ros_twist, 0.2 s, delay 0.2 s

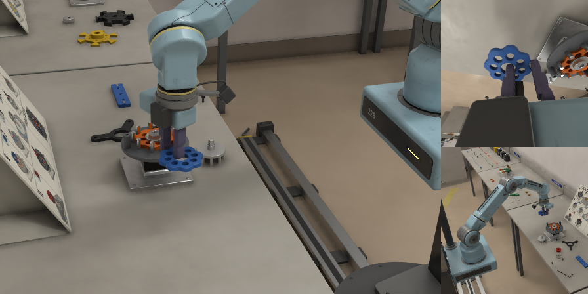R 670 172 128, 0 0 -100, 43 -90 0, 25. Base. Camera 921 1213 743, -26 -83 -49, -96 29 2

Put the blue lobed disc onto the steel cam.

twist: {linear: {x: 0.019, y: -0.187, z: 0.000}, angular: {x: 0.00, y: 0.00, z: -0.04}}
gripper: {position: 0.019}
cmd_vel: {linear: {x: 0.000, y: 0.000}, angular: {z: 0.00}}
